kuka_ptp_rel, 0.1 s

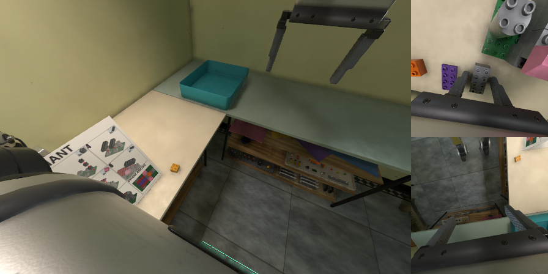R joints 104 11 -71 76 -81 114 -110, 444 -24 1219, 0 0 -100, 0 100 0, 110. L joints 128 117 -147 48 -88 63 -149, 66 727 799, 0 0 -100, -100 -5 0, 50. Torso joints 474. Base. Head 25 50. Camera 110 33 1342, 58 27 -77, 42 -91 0

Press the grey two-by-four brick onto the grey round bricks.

L: PTP_REL {A1 -0.10, A2 0.02, A3 0.00, A4 0.06, A5 0.05, A6 -0.05, A7 0.01}
L: GRIP(10.4)
